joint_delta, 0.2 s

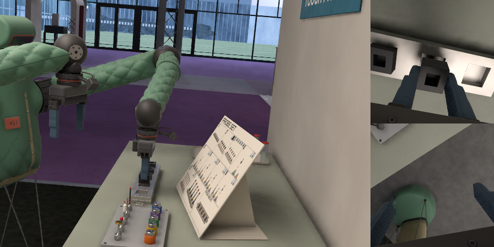R joints 116 69 -90 120 -70 105 -127, 599 -374 1094, 0 0 -100, 0 -100 0, 110. L joints 114 23 -112 107 108 -72 96, 691 -44 902, 0 0 -100, 31 -95 0, 35. Torso joints 513. Base. Camera 1301 -1466 1375, -32 93 -19, 94 34 8

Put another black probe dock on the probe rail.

L495499498502494504503490 B500500500
